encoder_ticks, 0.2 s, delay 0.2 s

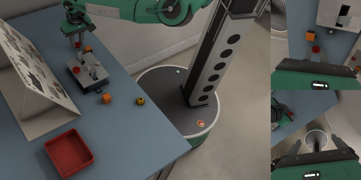R joints 19 7 -33 104 18 -115 38, 494 -81 217, 0 0 -100, 0 -100 0, 110. L joints 37 7 -56 55 34 -77 -30, 608 67 32, 0 1 -100, 93 37 0, 26. Torso joints 945. Base. Camera 692 951 889, -24 -57 -79, -96 24 12
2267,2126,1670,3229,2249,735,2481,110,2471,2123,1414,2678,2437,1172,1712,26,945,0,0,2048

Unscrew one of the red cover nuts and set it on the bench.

2267,2126,1670,3229,2249,735,2481,110,2469,2113,1413,2645,2433,1199,1702,0,945,0,0,2048
